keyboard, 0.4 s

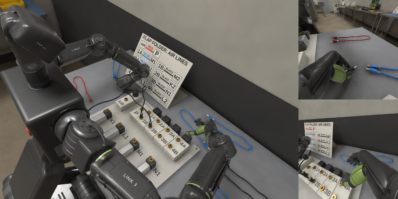R 230 669 497, -52 73 44, 64 -1 76, 60, tips 15 10 125, 21 84 125, 4 85 125, -12 85 122, -28 87 110. L -150 822 938, -33 81 48, 82 -1 58, 0, tips 17 -37 123, 16 -56 125, 7 -45 62, -10 -42 56, -22 -42 51. Base. Camera 826, 4 71 70, 100 -6 0

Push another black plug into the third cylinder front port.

L> a9 w3 i6 e1 j4 thumb -1 0 1
